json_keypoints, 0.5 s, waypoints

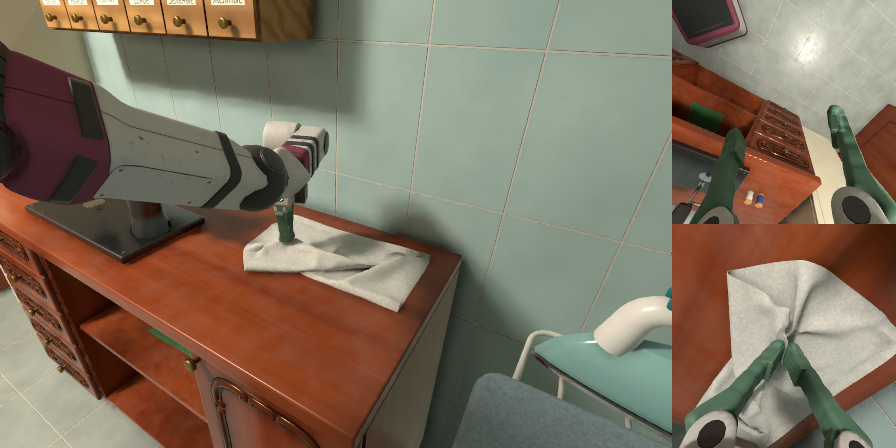R 463 -476 50, -1 1 -100, 93 -36 -1, 1. L 532 383 209, 0 0 -100, 0 100 0, 100. Camera -233 -418 465, 85 -20 -49, -23 -97 1
{"right": {"points": [463.6, -477.5, 169.7, 453.0, -472.4, 49.8, 472.8, -479.9, 49.6]}, "left": {"points": [532.3, 382.5, 328.6, 532.3, 442.7, 208.7, 532.3, 322.7, 208.5]}}

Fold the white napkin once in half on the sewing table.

{"right": {"points": [514.5, -485.1, 170.0, 523.0, -490.7, 50.1, 539.0, -502.2, 53.4]}, "left": {"points": [532.3, 382.2, 328.4, 532.4, 442.2, 208.4, 532.3, 322.2, 208.4]}}
